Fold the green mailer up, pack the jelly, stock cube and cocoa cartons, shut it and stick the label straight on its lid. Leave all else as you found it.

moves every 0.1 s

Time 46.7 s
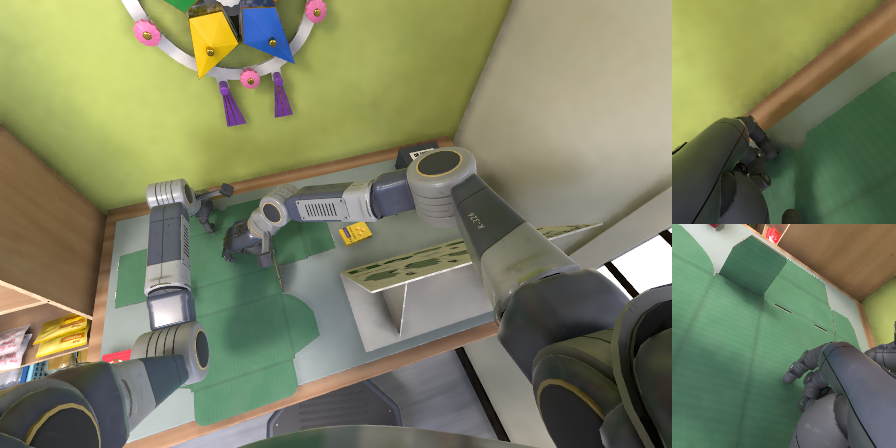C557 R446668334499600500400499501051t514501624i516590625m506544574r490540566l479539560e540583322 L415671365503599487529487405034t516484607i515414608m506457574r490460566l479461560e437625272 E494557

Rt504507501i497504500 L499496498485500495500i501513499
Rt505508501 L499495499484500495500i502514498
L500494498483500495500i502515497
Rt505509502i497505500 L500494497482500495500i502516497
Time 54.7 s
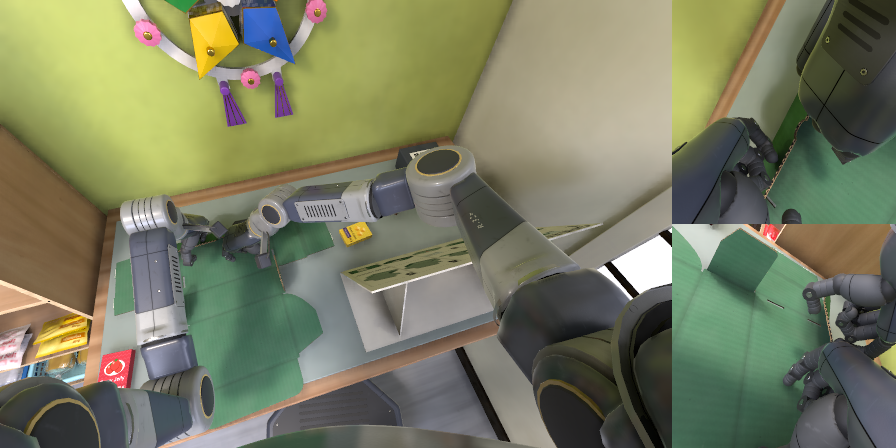C557 R446668334500600500400500502044t516506625i515587626m506544574r490540566l479539559e540583322 L417661336481595473499473404030t516484607i516421605m506456574r490460566l479461560e442631255 E494557

Rt502495500i501505500 L502509494i499504503
Rt502494500i501506500
Ri501507499
Rt502493499i501508499 Li499504503
Rt501492499
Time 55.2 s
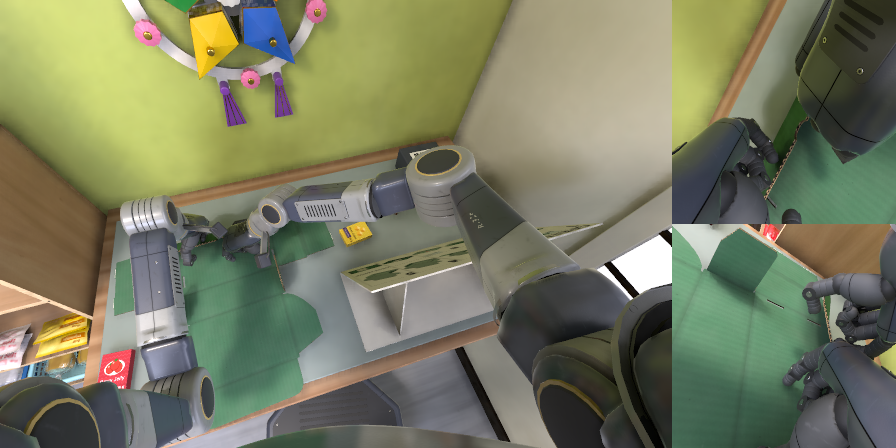C557 R446668335500600500400500502044t516506625i516588626m506544574r490540566l479539559e540583322 L417660336481595474499473404030t516484607i516422607m506456574r490460566l479461560e442631255 E494557

Rt501491499i500509499
Rt501490499i500509499 Li500504503
Ri500510499
Rt501489500
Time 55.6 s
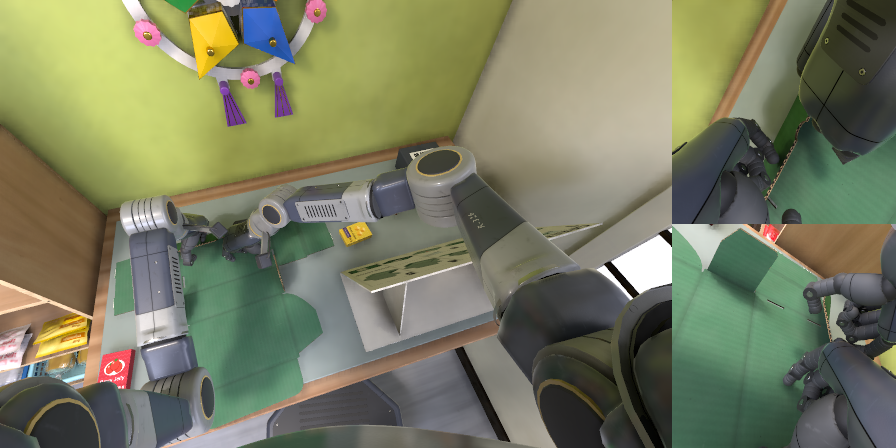C557 R446668334499600500400499502045t516506624i515588626m506544574r490540566l479539559e540583322 L417660336481595474499473404030t516484607i516422608m506456574r490460566l479461560e442631255 E494557

Rt501488500i500511499 Li500503502
Ri500504499
Rt502489499i500495500
Ri500493501
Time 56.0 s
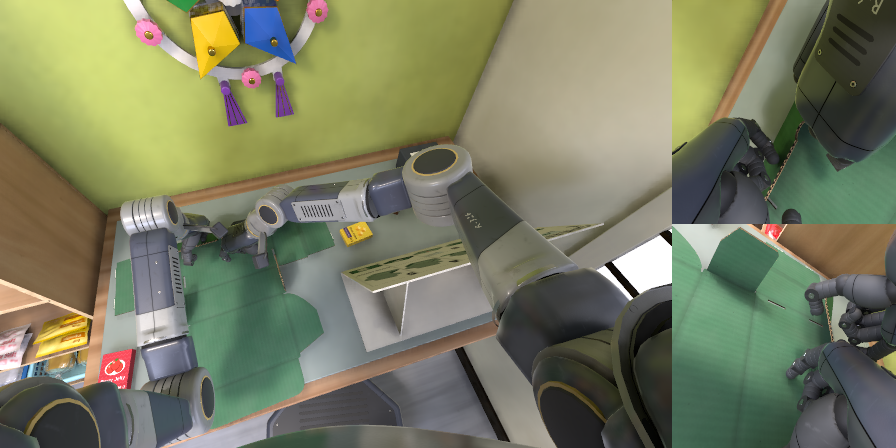C557 R446668334501600500400501502052t515503624i515597624m506544574r490540566l479539559e539583322 L418660336481595474498473404030t516484607i516422607m506456574r490460566l479461560e442631254 E494557

Ri500492501
Ri500491502 Li499502502
Ri500490501
Ri500489501 Li499501502
hold
Ri501489501
Ri501488501
hold
Ri501488501
Ri501487501
Rt502492499 Li499501503
Ri501487501
Ri501487502
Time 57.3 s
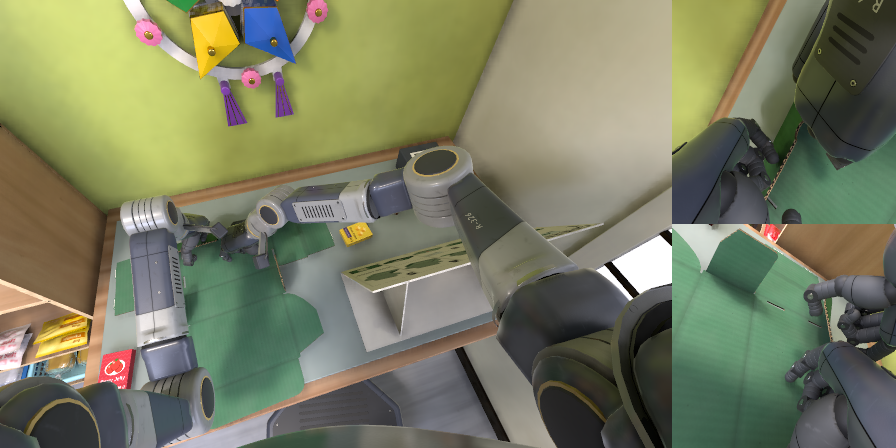C557 R446668334500600500400500502051t515502624i515593625m506544574r490540566l479539559e540583322 L418660336481595474498473404030t516484607i516422607m506456574r490460566l479461560e442631254 E494557

Rt502493500i501486502
Rt503494500
hold
Rt503495499i502486500
hold
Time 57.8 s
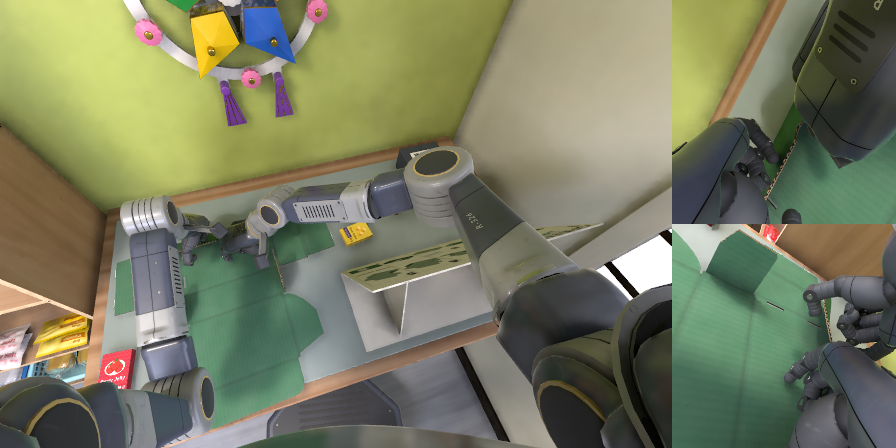C557 R446668334500600501400500502051t515502624i515592626m506544574r490540566l479539559e540583322 L418660336481595474498473404030t516484607i516422607m506456574r490460566l479461560e442631254 E494557

Li499500503
Rt502496500
Rt502497500
hold
Rt503498500
Rt503498501
Rt503499501i501486500
Rt503499501
hold
Rt503499500
Ri501488501
